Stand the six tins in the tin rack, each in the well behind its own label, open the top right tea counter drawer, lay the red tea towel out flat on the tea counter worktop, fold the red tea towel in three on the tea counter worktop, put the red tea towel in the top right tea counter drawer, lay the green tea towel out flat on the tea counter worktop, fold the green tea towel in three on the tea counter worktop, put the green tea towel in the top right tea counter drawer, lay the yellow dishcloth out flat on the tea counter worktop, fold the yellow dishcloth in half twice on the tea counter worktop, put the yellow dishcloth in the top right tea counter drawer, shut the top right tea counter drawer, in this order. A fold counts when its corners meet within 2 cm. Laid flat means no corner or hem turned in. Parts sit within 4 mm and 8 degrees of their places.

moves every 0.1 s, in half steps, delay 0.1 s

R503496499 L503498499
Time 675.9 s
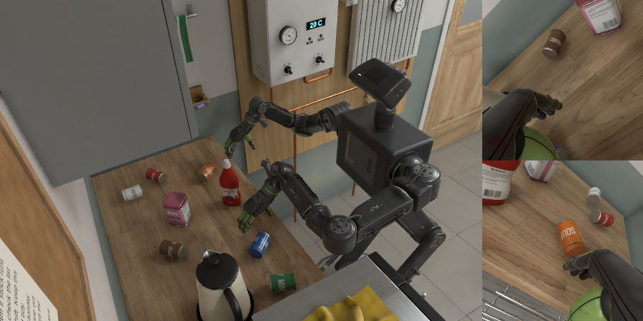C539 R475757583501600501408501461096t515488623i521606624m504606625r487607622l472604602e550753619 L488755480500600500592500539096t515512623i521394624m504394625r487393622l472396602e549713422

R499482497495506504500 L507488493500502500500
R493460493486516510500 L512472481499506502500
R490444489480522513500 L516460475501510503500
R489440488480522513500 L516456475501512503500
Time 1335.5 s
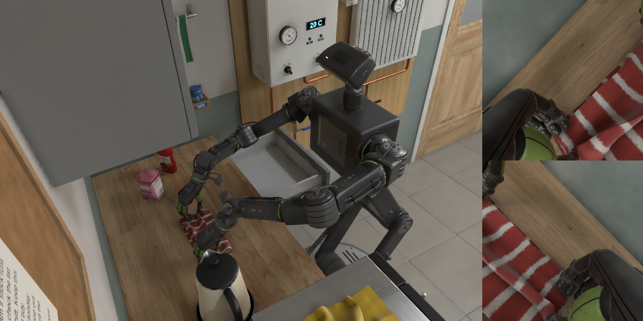C539 R427769504500600499422499438030t515524624i521569625m504569625r487569621l473571609e483737584 L446767457499600500597501525029t515475625i521431625m504431625r488431622l472429610e536694430

hold
R503498499
hold
hold
R502488501 L503488499e498492503
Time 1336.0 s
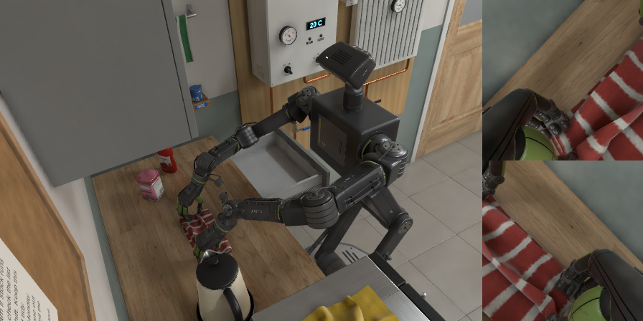C539 R427770504500600499422499438030t515524624i521569625m504569625r487569621l473571609e483737584 L446768457499600500597502525029t515475625i521431625m504431625r488431622l472429610e536694430

R502480501501500503500 L503478499e498484503
R502476501 L504474500
R504480500 L504478500
R503482499 L503482499
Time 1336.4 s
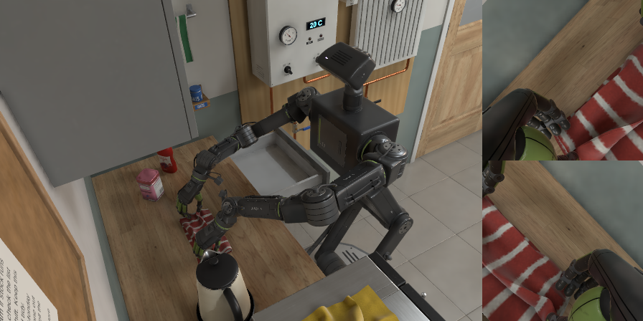C539 R427766504498600500422499438030t515524625i521569625m504569625r487569621l473571609e482736584 L446763457498600499597502525029t515475625i521431625m504431625r488431622l472429610e536691430

R503486499t500498500i500502500m500503500r500503500l499503500 L503488502499500502500t500503500i500497500m500497500r500497500l500497500
R506488501 L508492503
R510490504500498500500t500495500i500505500m500506500r500505500l500506500 L515494507t500505500i500495500m500496500r500495500l500495500
R515494507r500504500l500504500 L521496508500502500500i500497500
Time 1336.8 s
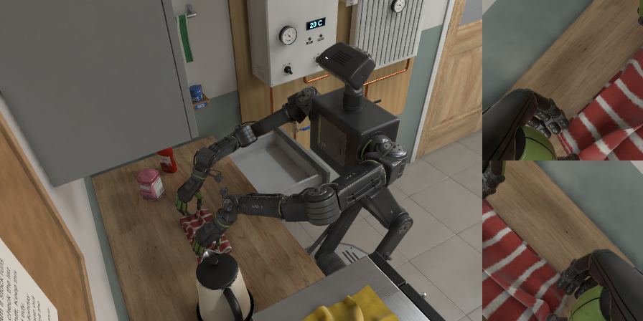C539 R428764504499600500422499437035t515522625i521572625m504572625r487573621l472575609e482735585 L447762457498600499597502525036t515478625i521428626m504428625r488427622l472426610e537689429

R516496508500498500500t500496500i500505500m500504500r500504500l500504500 L522496509t500504500i500496500m500496500r500496500l500496500
R513498506t500497500 L519496507
R508500503500498500500 L513498506500502500500
R504502500 L508502503
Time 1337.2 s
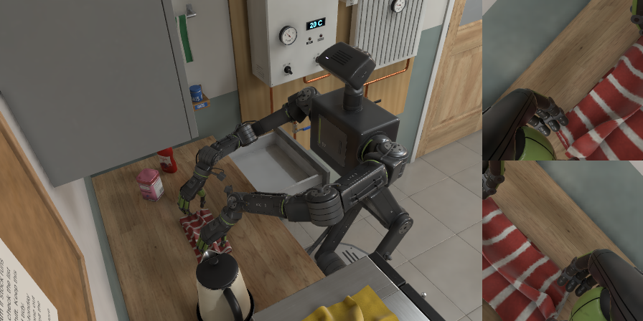C539 R430764505498600499423498436044t515518625i521576625m504576625r487577621l472579609e482736587 L451762459498600499597502524043t515482625i521424626m504424625r488423622l472422610e539689428

R503506499500498500500 L504506500
R503512499 L503512499502502501500
R503516499 L503516499
R503518499500498500500 L504520500500502500500
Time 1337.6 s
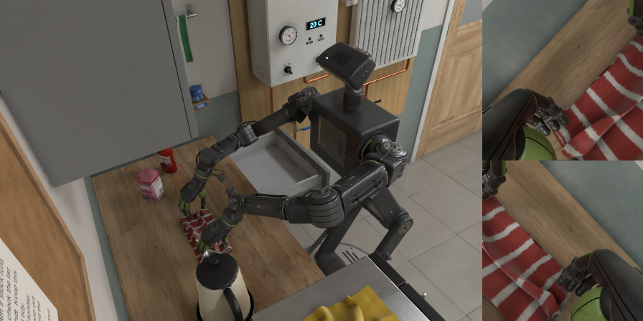C539 R430766505499600499423499436044t515517625i521576625m504576625r487577621l472579609e483737587 L451764459497600500597503522043t515482625i521424626m504424625r488423622l472422610e539691427

R502518501 L504522500
R502512501 L502514501
hold
hold
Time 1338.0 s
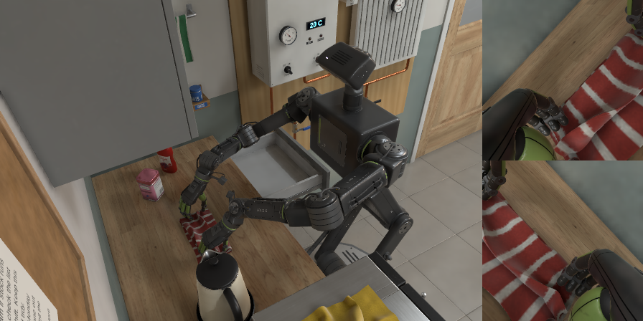C539 R430769505499600499424499435044t515517625i521576625m504576625r487577621l472579609e484738587 L451768459498600499598502522043t515482625i521424626m504424625r488423622l472422610e538693428

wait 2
Rt500505500i500496500m500495500r500495500l500495500 L503496499t500495500i500505500m500505500r500505500l500504500
R503494499t500506500i500490500m500490500r500490500l500490500 L503494499t500493500m500510500l500509500
Rt500506500i500490500m500494500r500495500l500495500 Li500506500m500504500r500506500l501509500
R503494499t500505500i500496500m500495500r500495500l500495500 L503494499t500495500i500506500m500505500r500506500l501505500
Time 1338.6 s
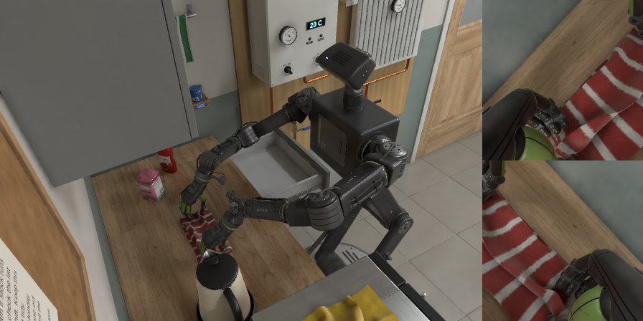C539 R430769505499600499424499435031t515523625i521568625m504568625r487569621l472571609e484738587 L451767459498600499598502522031t515476625i521429626m504431625r488429622l472430610e539692427

Rt500510500i500496500m500495500r500495500l500495500 Lt500495500i500506500m500505500r500506500l500506500
Rt500505500i500496500 Lt500495500i500506500m500505500r500506500l500506500
Rt500505500m500495500r500495500l500495500 Lt500495500i500506500m500505500r500506500
Rt500503500i500496500m500496500r500496500l500496500 Lt500497500i500503500m500502500
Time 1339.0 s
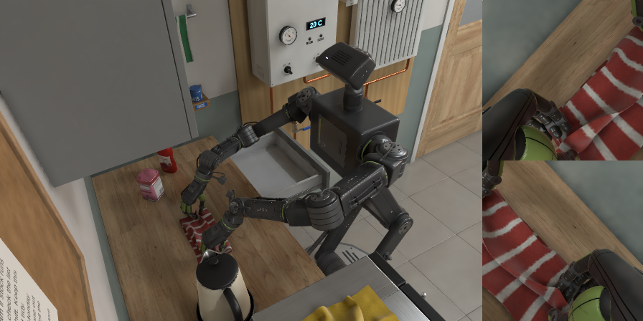C539 R430769505499600499424499435019t515530625i521563625m504563625r487564621l472566609e484738587 L451767459498600499598502522019t515470625i521437626m504436625r488436622l472436610e539692427

Rt501509497i500497499m500499499r500495500l500495500 Lt500493498i500504499m500502500r500506500l500504500
Rt500502500i500498500m500499500r500499500l500499500 Lt500499500i500501500m499500500r500502500l500501500
Rt500507498i500497499m500498500r500496500l500496500 Lt500493498i500504499m500502499r500504500l500504500
Rt501513496i500494498m500496499 Lt500498500i500504500m500504500l500502500
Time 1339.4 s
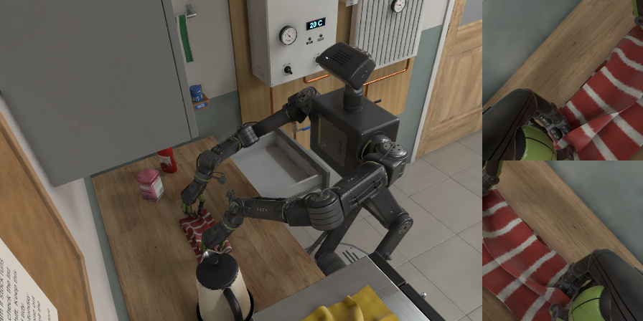C539 R430769505499600499424499435011t515535624i521561625m504561625r487560621l472562609e484738587 L451767459498600499598502522013t515467624i521440625m504438625r488441622l472439610e539692427

Rt502520492i500490497m500494498r500496500l500496500 Lt500497500m500504500
Lt500499501m500504500
Lt500495499i500503499m500501500r500503500l500504500
Ri499491497m500497499r500499500l500499500 Lt501486495i499508497m500503499r500504500l500505500
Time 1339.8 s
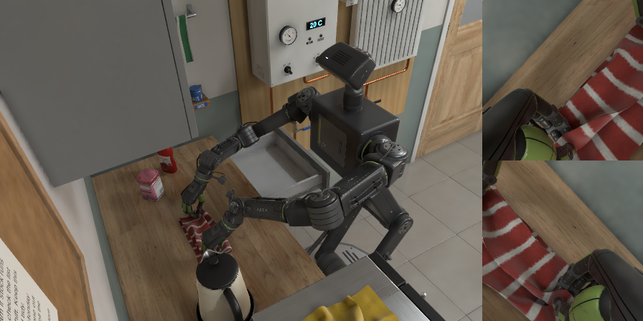C539 R430769505499600499424499435000t516544621i521558624m504556624r487556621l472558609e484738587 L451767459498600499598502522004t515462624i521444625m504443625r488444622l472442610e539692427

Rt501512495r500498500l500499500 Lt502479492i499512496m501505498r500504499
Rl500498500 Lt502482492
Rt502513495i499490497m501497499 Lr500502500l500501499
Lt502482492i499512495m500504498l500502500
R503496502m501496499r500499500 L503496502m500504499l500501500
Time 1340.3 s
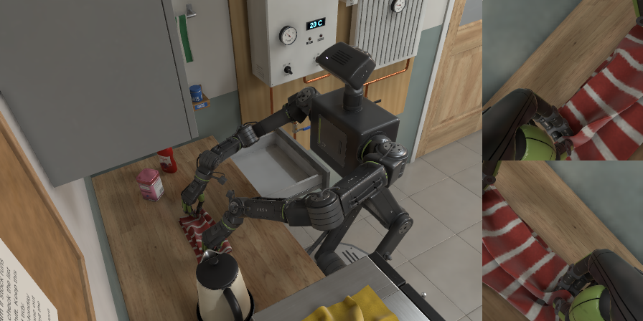C539 R430769505499600499424499435000t516544621i521558625m504556624r487554621l473556609e484738587 L451767459498600499598502522000t515458623i521445625m505445624r488448622l472446609e539692427

R505488503t502514494i500489496l500499500 L506490501r500501500
R510482504r500499500 L510482504e500488500
R512480503i499489496m500495498l500499500 L511480505l500501500e503480499
R513482506r500499500 L513482506e504486498
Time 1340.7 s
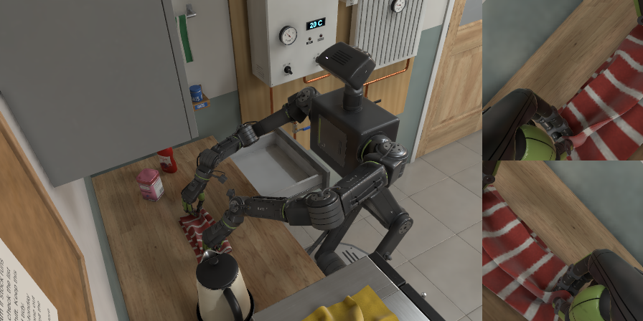C539 R431767506499600499424499435000t516544622i522558625m505556624r487553621l473555609e483737588 L452765460497600499598503522000t515458623i520445625m505446624r488449622l472447609e539689427

R513484506 L516486505501500498500
R515484507 L517484506
R516488508 L518488509
R518490509 L520490510
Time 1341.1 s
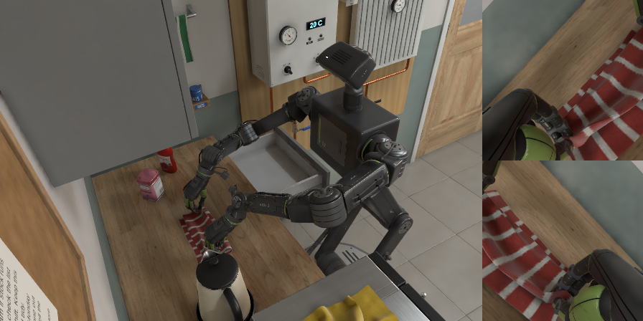C539 R434764507499600499424499435000t516544622i521558625m504555624r487552621l473555609e484737590 L455762461498600500598502522000t515458623i520445625m505446624r488449622l472448609e541688426

hold
L506496501
R503498499
hold
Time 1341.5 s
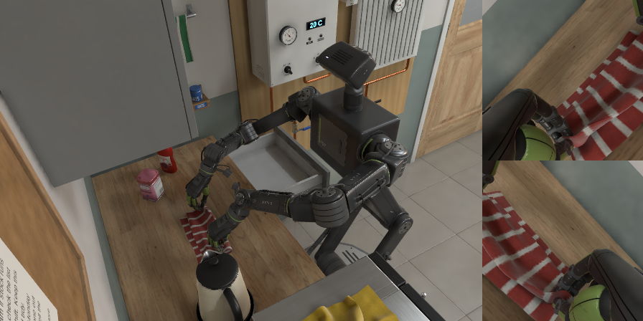C539 R435763508499600499424499435000t516544622i521558625m504555624r487552621l473555609e484737591 L457761462498600500598502522000t515458623i520445625m505446624r488449622l472448609e541687425

hold
hold
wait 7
R511498505 L512498503
R519500507 L521500508
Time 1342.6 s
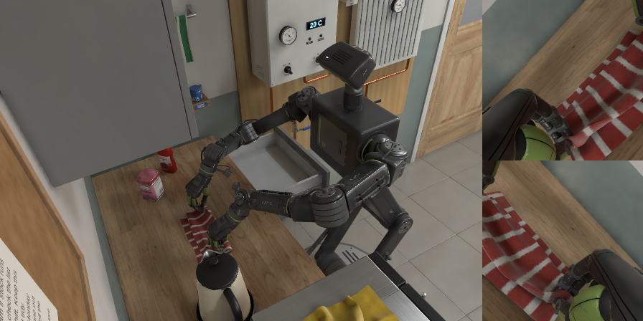C539 R436763508499600499424499435000t516544622i521558625m504555624r487552621l473555609e484737591 L457761462498600500598502522000t515458623i520445625m505446624r488449622l472448609e542687425

R522500509 L522502509
R521502508 L519504507
R517506506498500499500 L516506505
R515508502 L514508504
